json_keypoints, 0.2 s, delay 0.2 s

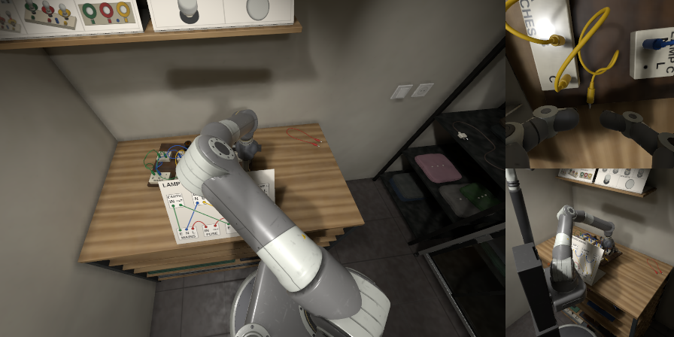R 558 354 75, 0 -4 -100, 99 13 -1, 24, tips 0 -25 158, 30 124 157, 0 22 160, -30 119 162. Base. Head 16 55. Camera 9 177 876, 55 16 -82, 27 -96 0
{"arm": {"points": [558.5, 359.0, 195.4, 536.5, 351.4, 75.6, 579.8, 357.0, 75.3], "thumb": [0.0, -24.8, 157.9], "index": [30.3, 124.4, 156.9], "middle": [0.0, 22.1, 160.0], "ring": [-30.3, 118.6, 162.3]}, "base": [0.0, 0.0, 0.000], "head": [0.276, 0.961]}

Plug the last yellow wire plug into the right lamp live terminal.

{"arm": {"points": [557.6, 363.1, 191.1, 536.8, 351.9, 71.5, 580.0, 357.7, 71.4], "thumb": [0.0, -24.7, 158.0], "index": [30.3, 125.2, 156.4], "middle": [0.0, 22.2, 160.1], "ring": [-30.3, 120.9, 159.9]}, "head": [0.274, 0.961]}
